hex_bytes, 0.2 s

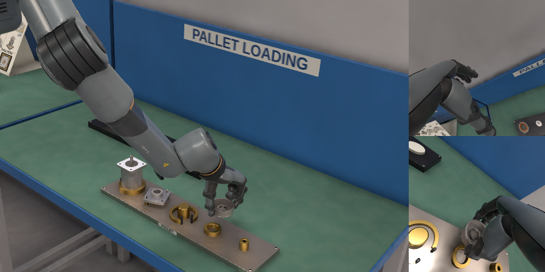R 74 698 1034, 0 100 0, 75 0 66, 49, tips 17 14 124, 26 79 124, 6 79 124, -14 42 57. L -241 122 1571, 0 100 0, -47 0 -88, 96, tips 17 13 122, 29 -106 123, 6 -107 125, -18 -107 121. Camera 769, 2 45 89, 100 -5 0

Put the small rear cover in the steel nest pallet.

7D673F825800800800A54800800800800800800800800800800800800800800800800800800000800800800800800800800800800800800800
